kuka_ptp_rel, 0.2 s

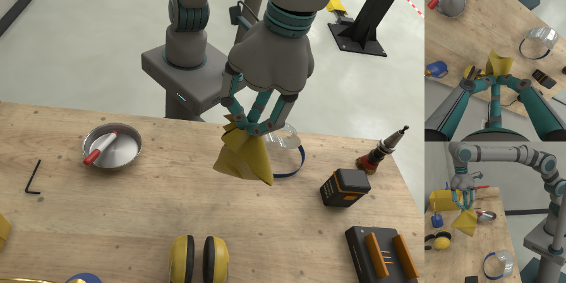R joints -64 25 0 58 0 97 -71, 347 509 304, 0 0 -100, -70 71 0, 2, tips 0 -9 179, 9 7 179, -10 7 179. Camera 666 662 654, -52 -36 -78, -70 70 15

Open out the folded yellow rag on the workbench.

GRIP(23.1)
